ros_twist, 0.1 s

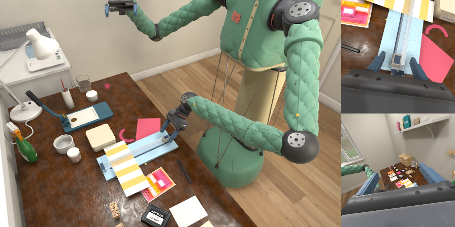R 688 -206 553, 39 92 -7, 92 -39 0, 110. L 657 117 56, 62 0 -78, 0 -100 0, 67. Camera 1050 820 944, -37 -63 -68, -86 51 0

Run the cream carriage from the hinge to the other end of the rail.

right_twist: {linear: {x: 0.000, y: -0.001, z: 0.000}, angular: {x: 0.00, y: 0.00, z: 0.00}}
right_gripper: {position: 0.110}
left_twist: {linear: {x: -0.060, y: 0.003, z: 0.186}, angular: {x: 0.00, y: 0.00, z: 0.00}}
left_gripper: {position: 0.086}
